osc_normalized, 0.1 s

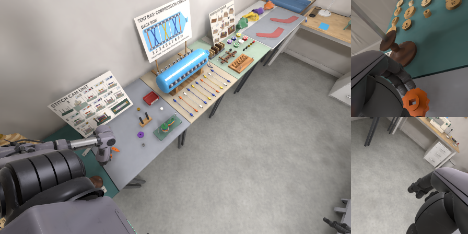R 455 -425 329, 0 0 -100, 100 0 0, 96, tips 15 -12 123, 26 105 124, 5 106 125, -16 106 122, -40 102 103. L 11 477 43, 0 0 -100, 91 42 0, 43, tips 15 -16 124, 23 -74 126, 5 -73 125, -12 -41 57, -28 -39 52. Base. Head 45 62. Camera 205 45 916, 33 33 -88, 71 -71 0

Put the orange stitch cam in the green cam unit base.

[0.000, 0.000, 0.000, 0.000, 0.000, 0.000, -1.00, 0.000, 0.000, 0.000, 0.000, 0.000, 0.000, 0.000, 0.000, 0.000, 0.000, 0.000, 0.000, 0.000, 0.000, 0.000, 0.101, -0.025, 0.042, -0.001, -0.001, 0.085, 0.41, 0.000, 0.000, 0.000, 0.000, 0.000, 0.000, 0.000, 0.000, 0.000, 0.000, 0.000, 0.000, 0.000, 0.000, 0.000, 0.000, 0.000, 0.000, 0.000, 0.000]
